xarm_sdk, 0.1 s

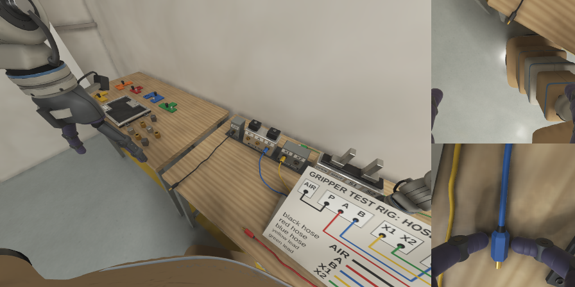R 334 -500 856, 0 0 -100, 99 -17 0, 22, tips 0 -23 137, 0 16 132. L 258 273 1207, 0 0 -100, 0 -100 0, 126, tips 0 75 146, 0 -74 147. Base. Camera 95 11 1452, 68 11 -73, 15 -99 0
right.set_servo_cartesian([334.5, -500.1, 856.3, -179.8, -0.1, 80.2])
right.set_gripper_position(146)
right.move_thumb(0.0, -22.8, 136.7)
right.move_index(0.0, 15.5, 131.5)
left.set_servo_cartesian([257.7, 273.3, 1207.1, -179.9, -0.1, 0.1])
left.set_gripper_position(850)
left.move_thumb(0.0, 74.6, 146.0)
left.move_index(0.0, -74.0, 146.6)
base.move(0.0, 0.0, 0.0)

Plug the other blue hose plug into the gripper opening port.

right.set_servo_cartesian([333.9, -500.0, 852.9, -179.8, -0.1, 80.2])
right.set_gripper_position(421)
right.move_thumb(0.0, -40.9, 128.3)
right.move_index(0.0, 37.7, 128.2)
left.set_servo_cartesian([257.9, 273.3, 1207.1, -179.9, 0.0, 0.1])
base.move(0.1, 0.0, 0.0)
